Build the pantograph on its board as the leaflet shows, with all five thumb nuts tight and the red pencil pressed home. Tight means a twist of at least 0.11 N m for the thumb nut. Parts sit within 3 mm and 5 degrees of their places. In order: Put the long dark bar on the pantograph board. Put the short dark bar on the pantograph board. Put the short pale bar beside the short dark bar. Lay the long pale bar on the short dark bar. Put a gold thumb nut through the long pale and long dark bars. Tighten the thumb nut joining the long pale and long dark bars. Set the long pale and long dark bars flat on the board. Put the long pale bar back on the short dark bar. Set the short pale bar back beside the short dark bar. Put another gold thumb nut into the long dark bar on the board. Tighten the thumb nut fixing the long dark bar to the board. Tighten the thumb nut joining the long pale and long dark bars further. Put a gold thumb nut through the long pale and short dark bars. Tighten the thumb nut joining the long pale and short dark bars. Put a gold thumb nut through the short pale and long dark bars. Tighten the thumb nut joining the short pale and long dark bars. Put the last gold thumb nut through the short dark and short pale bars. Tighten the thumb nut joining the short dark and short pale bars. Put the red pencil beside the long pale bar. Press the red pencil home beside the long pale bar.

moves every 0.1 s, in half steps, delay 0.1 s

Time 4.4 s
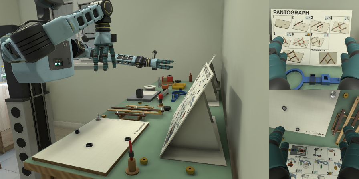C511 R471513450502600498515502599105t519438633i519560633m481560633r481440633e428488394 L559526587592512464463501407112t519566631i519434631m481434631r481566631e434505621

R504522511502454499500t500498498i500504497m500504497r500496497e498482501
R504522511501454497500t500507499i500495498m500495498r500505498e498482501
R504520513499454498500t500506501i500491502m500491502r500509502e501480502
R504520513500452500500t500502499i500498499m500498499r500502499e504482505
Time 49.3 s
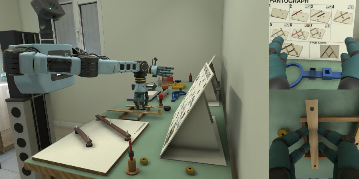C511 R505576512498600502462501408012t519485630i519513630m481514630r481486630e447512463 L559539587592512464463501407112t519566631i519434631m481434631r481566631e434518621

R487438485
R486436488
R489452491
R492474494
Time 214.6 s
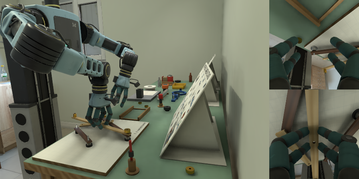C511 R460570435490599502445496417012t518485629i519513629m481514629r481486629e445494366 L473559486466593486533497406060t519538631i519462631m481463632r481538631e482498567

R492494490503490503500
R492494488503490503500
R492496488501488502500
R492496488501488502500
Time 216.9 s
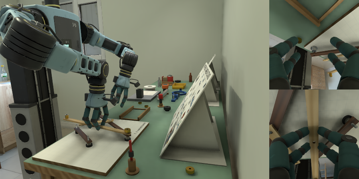C511 R458569430487599501459496409012t518485629i519513629m481514629r481486629e441491362 L473559486466593486533498406060t519538631i519462631m481463632r481538631e482498567

R491502492499492498500t500518492m500470482
R491502490499490498500
R490500489499488498500
R490500489499488498500
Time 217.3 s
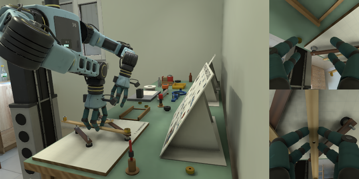C511 R457570429488599500464496407012t518485629i519513629m481514629r481486629e440491361 L473559486466593486533498406060t519538631i519462631m481463632r481538631e482498567

R490500489498488501500
R490500489498488501500
R490500489500488500500
R492498488500488500500
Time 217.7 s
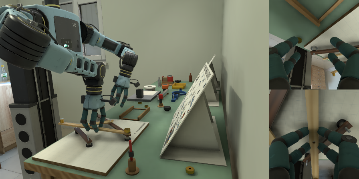C511 R456570427489599499469496405012t518485629i519513629m481514629r481486629e439490360 L473559486466593486533498406060t519538631i519462631m481463632r481538631e482498567

R492498488500488500500
R492498488500488500500
R492498488500488500500
R492496488501488502500
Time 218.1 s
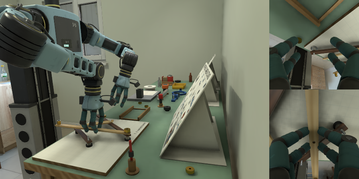C511 R456570424489599498477496403012t518485629i519513629m481514629r481486629e437489359 L473559486466593486533498406060t519538631i519462631m481463632r481538631e482498567

R492496488501488502500
R492496488501488502500
R492498488498488501500
R492498490498488501500
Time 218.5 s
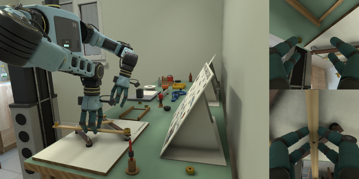C511 R455570422489599498483496401012t518485629i519513629m481514629r481486629e435488358 L473559486466593486533498406060t519538631i519462631m481463632r481538631e482498567

R494498489498488501500
R494498489501488502500
R494498489501488502500
R494498489501488502500
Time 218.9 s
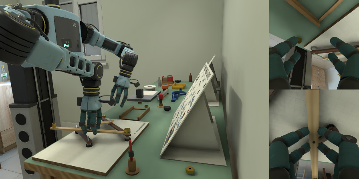C511 R455570420489599497490495401012t518485629i519513629m481514629r481486629e434487357 L473559486466593486533498406060t519538631i519462631m481463632r481538631e482498567

R494496489500490500500
R494496489500490500500
hold
hold
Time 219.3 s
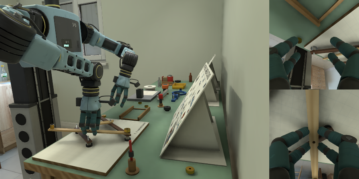C511 R455570418489599496496496400012t519485629i519513629m481514629r481486629e432486356 L473559486466593486533498406060t519538631i519462631m481463632r481538631e482498567

hold
hold
R495496497500496500500
R496496493501494502500
R495496491501492502500
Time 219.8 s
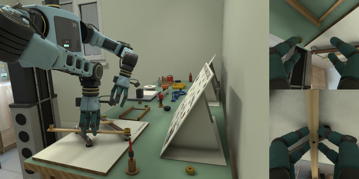C511 R455569417489599496498496400012t519485629i519513629m481513629r481486629e432486356 L473559486466593486533498406060t519538631i519462631m481463632r481538631e482498567

R495498491501492502500
R495498491500492500500
R495498491498492501500
R495498491498492501500
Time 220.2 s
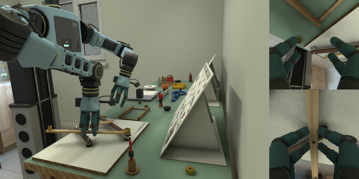C511 R455569415488599496502496400012t519485629i519513629m481514629r481486629e431485355 L473559486466593486533498406060t519538631i519462631m481463632r481538631e482498567

R495498491500490500500
R495498491500490500500
R495498491500490500500
hold
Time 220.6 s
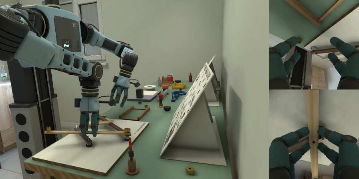C511 R456569414488599495508496400012t519485629i519513629m481513629r481486629e430485355 L473559486466593486533498406060t519538631i519462631m481463632r481538631e482498567

hold
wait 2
R495498497501498502500
R494498496501496502500
R496498493501494502500t500517493i500471482r500532480
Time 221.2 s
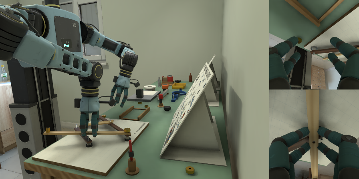C511 R456569413488599494510495401012t519485629i519513629m481513629r481486629e430485354 L473559486466593486533498406060t519538631i519462631m481463632r481538631e482498567

R496498493500492500500
R495498491500492500500
R495500491500492500500
R496500493500492500500
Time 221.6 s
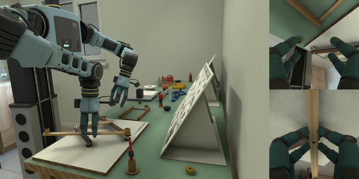C511 R456569412488599494513496401012t519485629i519513629m481513629r481486629e429484354 L473559486466593486533498406060t519538631i519462631m481463632r481538631e482498567

R496498493500492500500
R496498493500492500500
R496498493501492502500
R496500493501492502500
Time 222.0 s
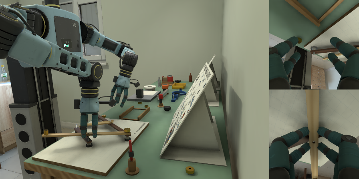C511 R456569410489599494517496402012t519485629i519513629m481513629r481486629e428484353 L473559486466593486533498406060t519538631i519462631m481463632r481538631e482498567

R496500493
R494500496500496500500
R495498497
hold
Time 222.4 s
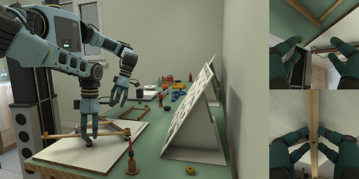C511 R456569409489599494520496402012t519485629i519513629m481513629r481486629e427483353 L473559486466593486533498406060t519538631i519462631m481463632r481538631e482498567

hold
R495498497500498500500
hold
R495500497
R494502500499498498500
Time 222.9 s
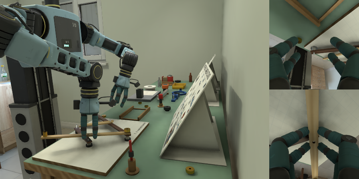C511 R456569409489599494521496402012t519485629i519513629m481513629r481486629e427483353 L473559486466593486533498406060t519538631i519462631m481463632r481538631e482498567

R494504500
R494504500499500496500
R494504500501500497500
R496504499501500497500
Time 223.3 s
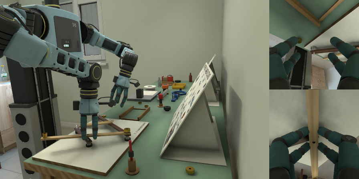C511 R456570409490599493522496402012t519485629i519513629m481513629r481486629e426483353 L473559486466593486533498406060t519538631i519462631m481463632r481538631e482498567

hold
hold
hold
R496500501
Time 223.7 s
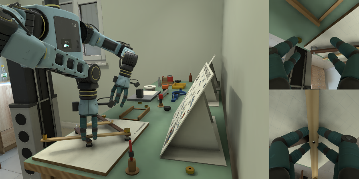C511 R456570409492599494521496402012t519485629i519513629m481513629r481486629e425483353 L473559486466593486533498406060t519538631i519462631m481463632r481538631e482498567

R496502501499500498500
R496504501
R496504501
R496504501499500498500
R496504501
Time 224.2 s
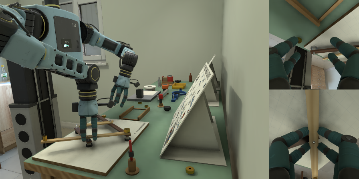C511 R456571409493600494521496402012t519485629i519513629m481513629r481486629e425484353 L473559485466593486533498406060t519538631i519462631m481463632r481538631e482498567

R496504501499500498500
R496504501501500497500
Re502496499
hold
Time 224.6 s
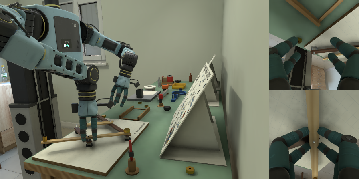C511 R456571409494600495521496402012t519485629i519513629m481514629r481486629e425484352 L473559486466593486533497406060t519538631i519462631m481463632r481538631e482498567

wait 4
R498500501
hold
hold
hold
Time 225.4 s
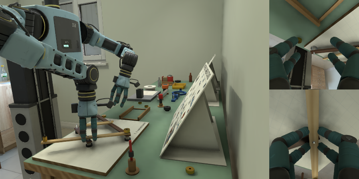C511 R456571409494600495521496402012t519485629i519513629m481514629r481486629e425483352 L473559486466593486533498406060t519538631i519462631m481463632r481538631e482499567

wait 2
Rt500515494i500473485m500472484r500529483
Rt500514495i500476487m500474486r500527485
Rt500507497i500487494m500486494r500515493
Rt500500499i500499500m500499500r500501500
Rt500498500i500502500m500502500r500498500
Rt500497500i500503500m500503500r500496500
Rr500497500
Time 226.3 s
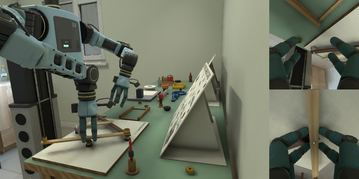C511 R456571409494600495521496402016t519484629i519515629m481516630r481485629e425483352 L473559485466593486533498406060t519538631i519462631m481463632r481538631e482499567

hold
hold
Rr500497501
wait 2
R500496500r500496501
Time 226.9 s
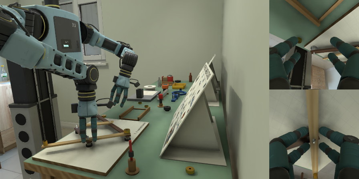C511 R456572409494600495521496402019t519481629i519517629m481518629r481483629e425483352 L473559485466593486533498406060t519538631i519462631m481463632r481538631e482499567

R500490500t500499500i500501500m500501500r500495501
R500484500
R499480503t500498501i500503501m500502501
R499478509t500497501i500504501m500503501r500498501
